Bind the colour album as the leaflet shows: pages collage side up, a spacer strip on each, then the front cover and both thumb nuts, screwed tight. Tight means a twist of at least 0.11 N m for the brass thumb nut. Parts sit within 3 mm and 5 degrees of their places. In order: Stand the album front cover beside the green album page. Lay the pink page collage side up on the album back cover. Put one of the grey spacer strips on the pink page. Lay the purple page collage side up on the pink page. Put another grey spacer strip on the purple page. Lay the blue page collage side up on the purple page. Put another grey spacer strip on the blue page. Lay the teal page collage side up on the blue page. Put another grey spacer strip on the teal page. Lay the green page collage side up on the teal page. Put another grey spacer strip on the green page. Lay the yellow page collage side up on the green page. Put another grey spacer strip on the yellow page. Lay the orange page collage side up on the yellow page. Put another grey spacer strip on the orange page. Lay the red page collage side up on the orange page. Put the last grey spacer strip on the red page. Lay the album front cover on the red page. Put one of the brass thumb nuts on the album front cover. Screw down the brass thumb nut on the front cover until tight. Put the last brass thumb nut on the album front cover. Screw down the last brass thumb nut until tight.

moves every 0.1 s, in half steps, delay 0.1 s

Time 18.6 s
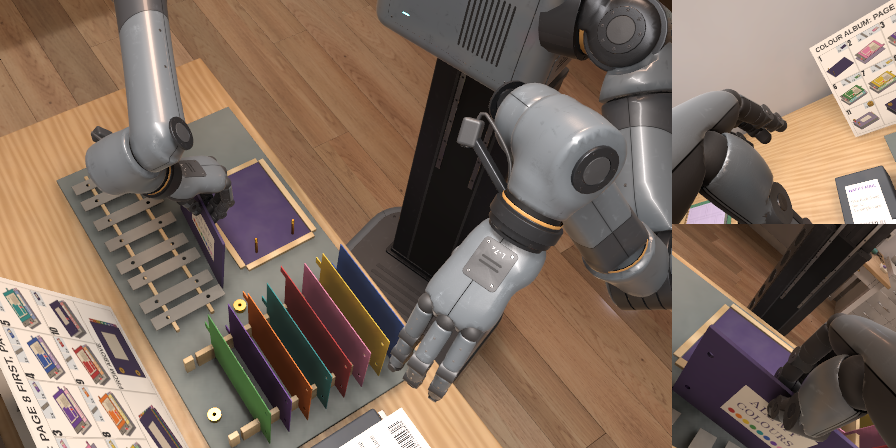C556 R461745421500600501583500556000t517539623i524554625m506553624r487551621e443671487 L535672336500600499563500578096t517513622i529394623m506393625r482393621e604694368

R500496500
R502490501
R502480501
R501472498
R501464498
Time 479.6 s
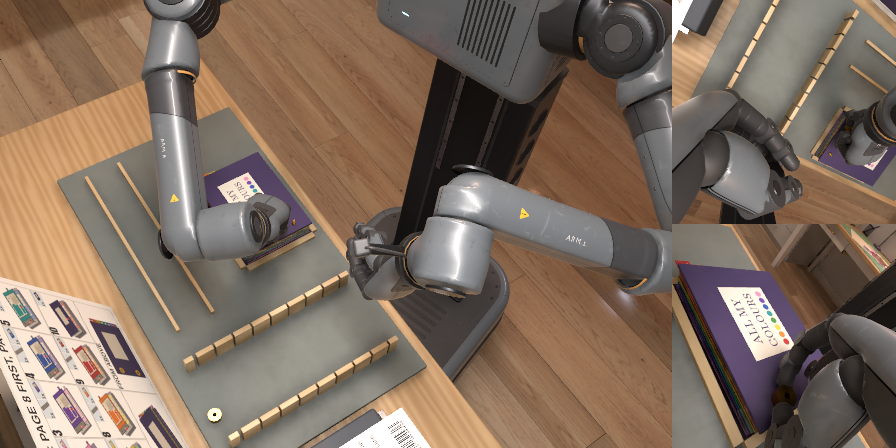C556 R483764418501600503544497590006t517529607i525559609m506545563r486542557e454687469 L519711386470536588505408539005t517464624i524442624m506442624r486442621e623693371

R502504497498538499500
R502502497500538500500
R502504497500536500500
R500504496500536500500
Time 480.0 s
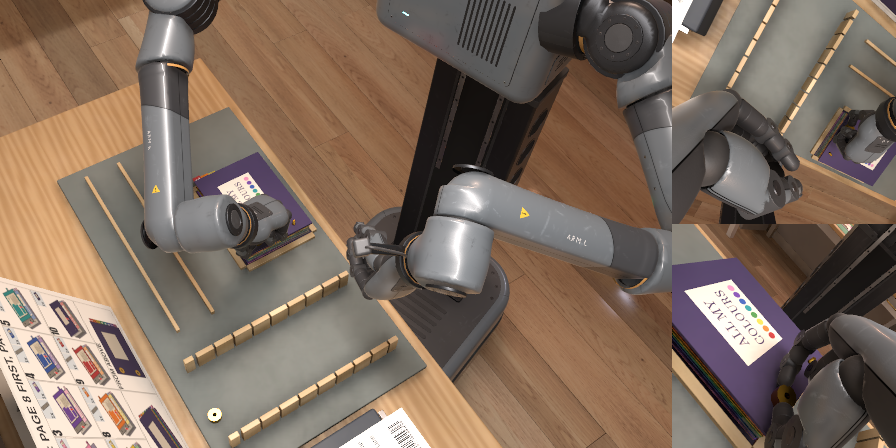C556 R483764418502600503567497575006t518529607i525559609m506545563r486542557e452689474 L519711386470536588505408539005t517464624i524442624m506442624r486442621e623693371

R500504496500536500500
R500504496500536500500
R500504496498536499500
R500504496498536499500
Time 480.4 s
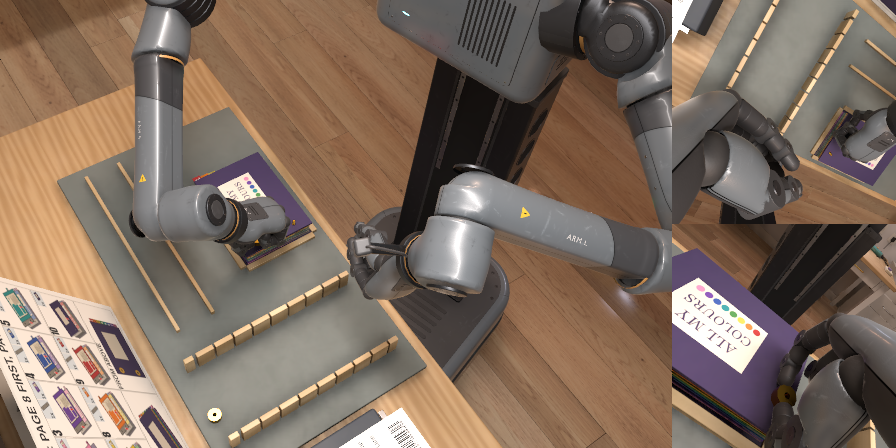C556 R483764417502600502582497557006t518529607i525559609m506545563r486542557e451690478 L519711387470536588505408539005t517464624i524442624m506442624r486442621e623693371

R500504496499538502500
R498504495500538500500
R498504496500536500500
R498504496500536500500
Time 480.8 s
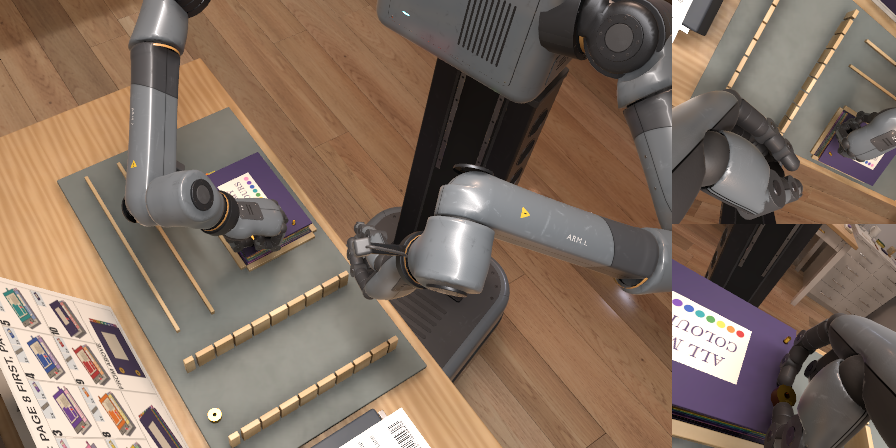C556 R483764417503600501595497530006t518529607i525559609m506545563r486542557e449691486 L519711387470536588505408539005t517464624i524442624m506442624r486442621e623693371

R498504496500536500500
R498504496500538500500
R498504495500538500500
R498504495500536500500
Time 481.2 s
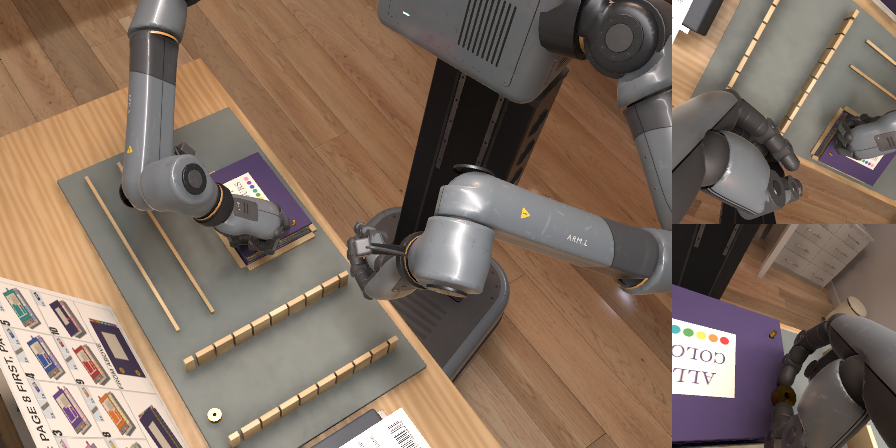C556 R483764417503600501600497506006t518529607i525559609m506545563r486542557e448691491 L519711386470536588505408539005t517464624i524442624m506442624r486442621e623693371

R498504496499536502500
R498504496499536502500
R498502496500536500500
R496504495500538500500
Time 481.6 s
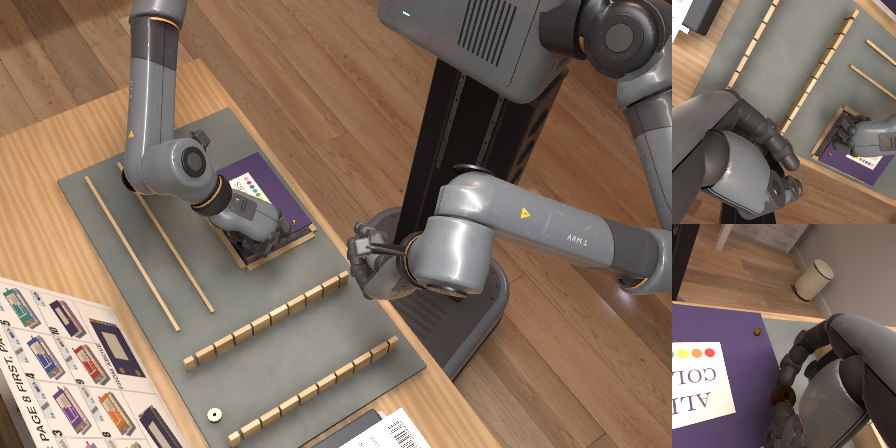C556 R483764417503600500597497477006t518529607i525559609m506545563r486542557e447691500 L519711386470536588505408539005t517464624i524442624m506442624r486442621e623693371

R496504495500538500500
R496502495500536500500
R496502495500536500500
R496504495498536499500
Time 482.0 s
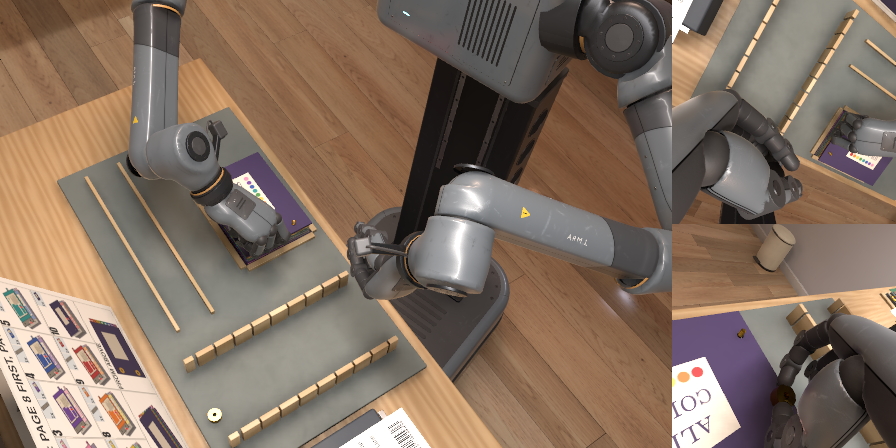C556 R482764417503600499588497452006t518529607i525559609m506545563r486542557e447690506 L519711386470536588505408539005t517464624i524442624m506442624r486442621e623693371

R496504495497538501500
R495502497499538502500
R497502498500536500500
R497504498500536500500
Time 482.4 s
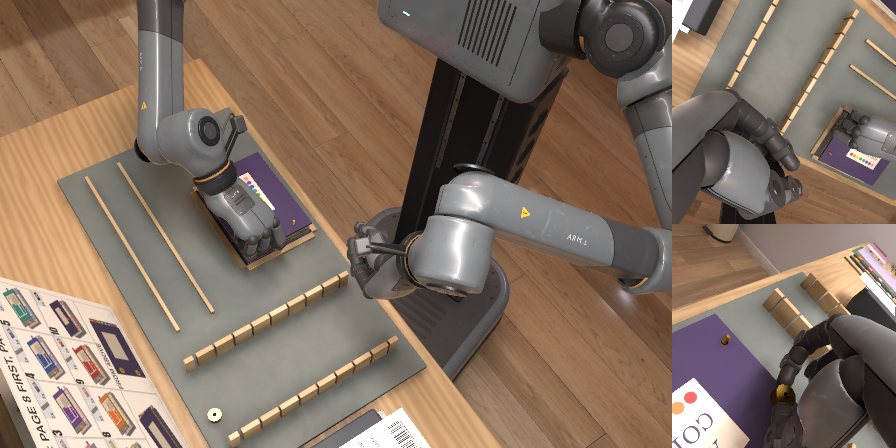C556 R482764417502600498571497430006t518529607i525559609m506545563r486542557e447688512 L519711386470536588505408539005t517464624i524442624m506442624r486442621e623693371

R497504498500536500500
R496504500502538501500
R496504500502538501500
R496504500500536500500
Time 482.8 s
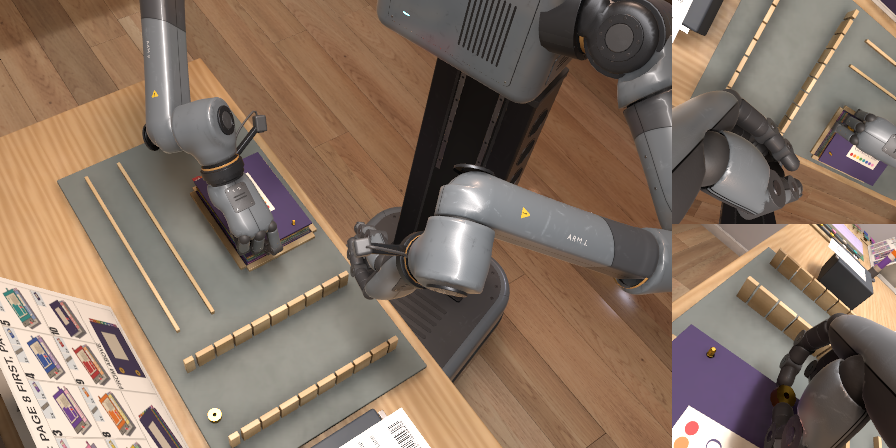C556 R482764417501600498550497413006t518529607i525559609m506545563r486542557e446684514 L519711386470536588505408539005t517464624i524442624m506442624r486442621e623693371

R496504500500534500500
R496504500500530500500
R502504497500524500500e507520511
R505502496500520500500e537572537
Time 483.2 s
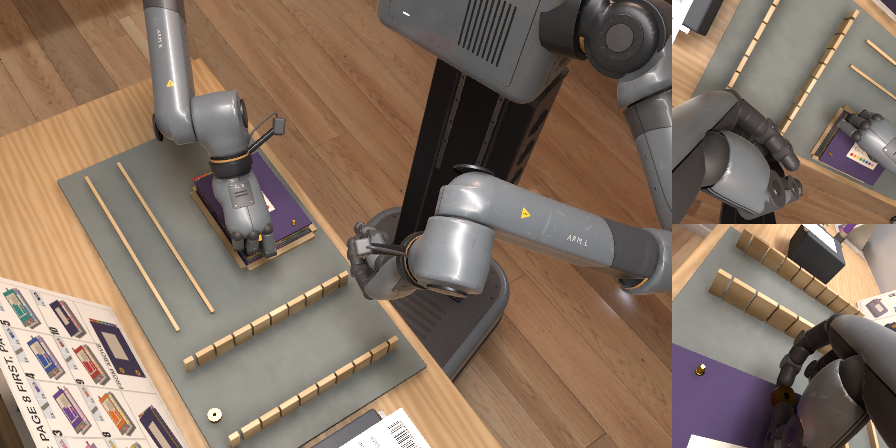C556 R482764417501600497530497405006t517529608i525558609m506545563r486542557e446683516 L519711386470536588505408539005t517464624i524442624m506442624r486442621e623693371

R502502497501520498500e558604551
R498502499500520500500e567602547
R496504500502516501500e554570531
R496504500502510501500e527530513
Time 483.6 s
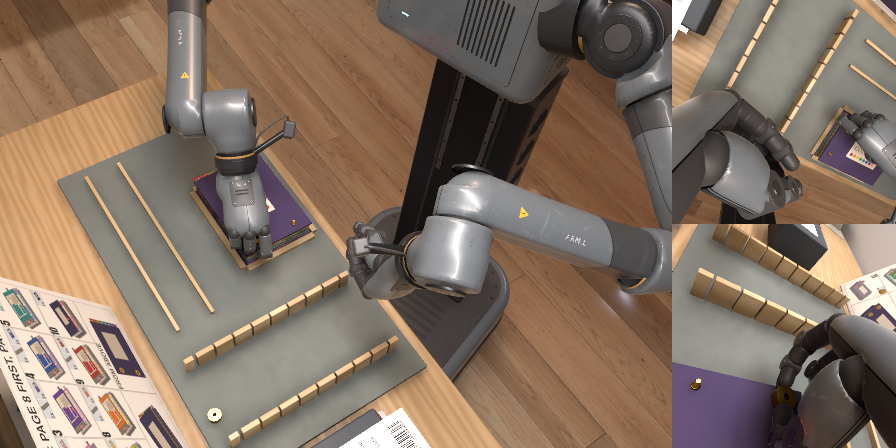C556 R482764417501600497518496402006t517529608i525558609m506545563r486542557e455699524 L519711387470536588505408539005t517464624i524442624m506442624r486442621e623693371

R496504500
hold
hold
hold
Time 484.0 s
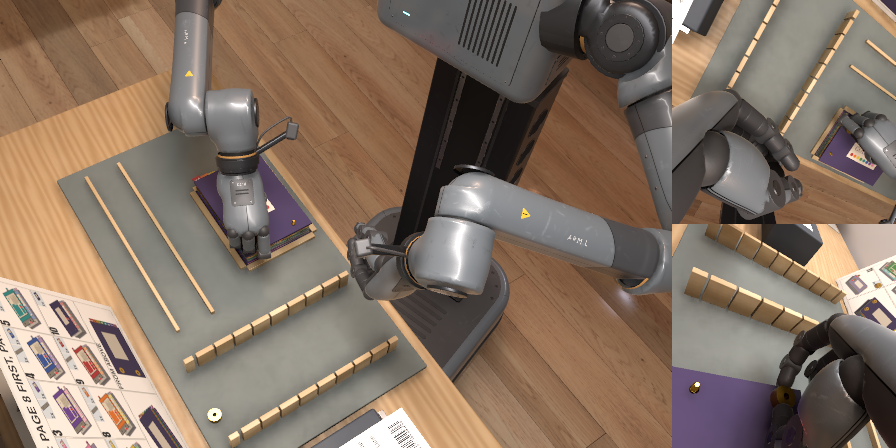C556 R482764417501600497516497401006t517529608i525558609m506545563r486542557e459703526 L519711386470536588505408539005t517464624i524442624m506442624r486442621e623693371

R497502498e508510502
R497498501e511514504
R497496501e511514504
R498494499e510512503
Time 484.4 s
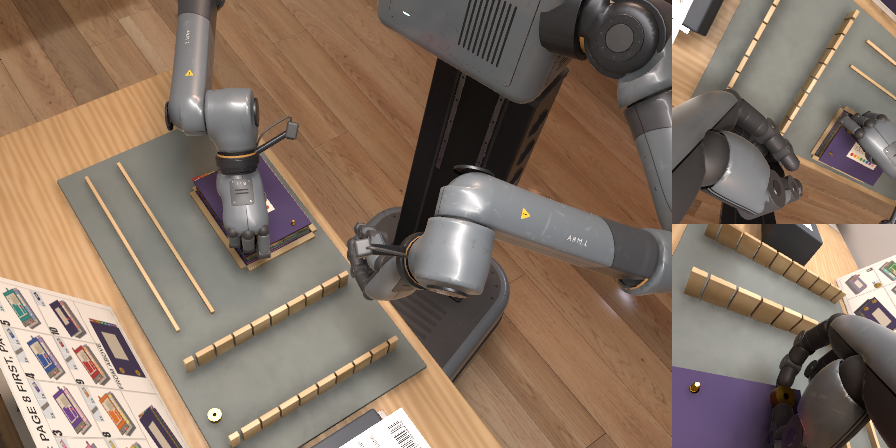C556 R481764417501600497516497401006t517529608i525558609m506545563r486542557e461705527 L519711386470536588505408539005t517464624i524442624m506442624r486442621e623693371

Re511510501
R500494500
hold
hold
